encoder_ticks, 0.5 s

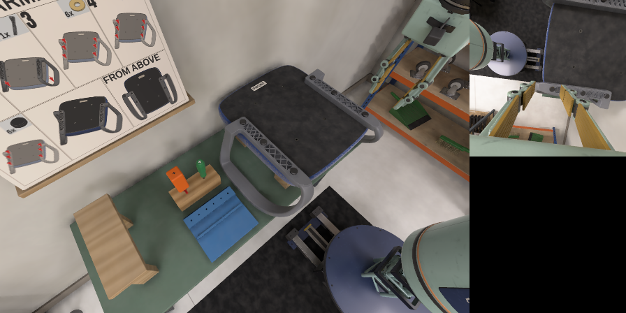R joints 106 24 134 0 21 74, -115 -502 375, 0 0 -100, -2 -100 0, 70. Torso joints 155. Base. Camera 544 -409 841, -31 -39 -87, -78 63 -1
3256,2327,3576,2052,2289,2894,70,155,0,0,2048

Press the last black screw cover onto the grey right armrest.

done
